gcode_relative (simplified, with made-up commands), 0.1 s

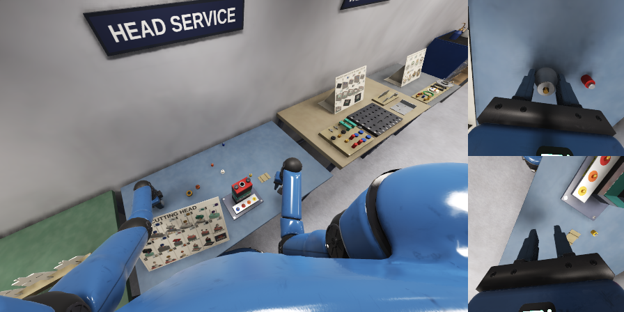R 401 -350 952, 0 0 -100, 53 85 0, 33. L 539 344 799, 0 -1 -100, 95 30 0, 42. Base. Camera 103 -17 1745, 58 -14 -80, -24 -97 0

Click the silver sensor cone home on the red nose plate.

T2 G91 G1 X2.7 Y-8.1 Z12.7 A0.0 B0.0 C0.0 S32.3
